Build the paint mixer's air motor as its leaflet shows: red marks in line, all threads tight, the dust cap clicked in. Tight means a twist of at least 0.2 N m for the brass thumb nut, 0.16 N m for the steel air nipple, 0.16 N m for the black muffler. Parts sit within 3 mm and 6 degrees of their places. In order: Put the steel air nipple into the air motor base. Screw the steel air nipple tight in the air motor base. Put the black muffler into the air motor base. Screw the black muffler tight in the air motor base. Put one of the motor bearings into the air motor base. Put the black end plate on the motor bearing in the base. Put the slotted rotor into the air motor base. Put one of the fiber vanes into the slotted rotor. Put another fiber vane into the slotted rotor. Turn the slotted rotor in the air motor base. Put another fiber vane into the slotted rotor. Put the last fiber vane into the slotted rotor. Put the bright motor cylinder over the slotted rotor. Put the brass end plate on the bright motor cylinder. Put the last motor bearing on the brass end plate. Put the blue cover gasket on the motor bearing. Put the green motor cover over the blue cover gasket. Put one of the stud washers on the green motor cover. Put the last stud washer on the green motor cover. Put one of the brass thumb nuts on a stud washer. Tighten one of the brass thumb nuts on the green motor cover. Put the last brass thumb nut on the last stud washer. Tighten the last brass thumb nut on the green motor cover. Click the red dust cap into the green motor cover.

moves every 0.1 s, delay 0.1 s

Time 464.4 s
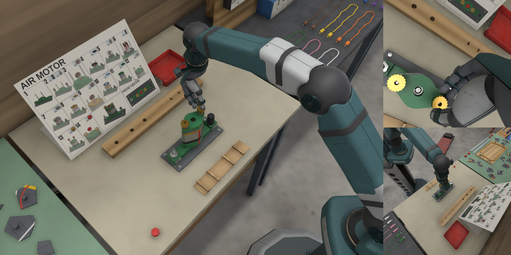C554 R508695410544580459442561554028t515526624i521569625m504568625e567620358

R498501492500442500500
R499502491500443500500t500504500i500496500m500495500
R500503491500448500500
R501502493500457500500t500504500i500496500m500495500
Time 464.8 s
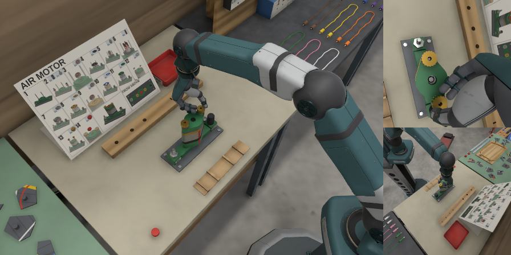C554 R508696409560580498420560503024t515527624i521567625m504566625e565620356

R501502496500474500500t500504500i500496500m500495500
R501501499500493500500i500496500m500495500
R500500503500515500500t500503500i500496500m500499500
R499500506500533500500t500504500i500496500
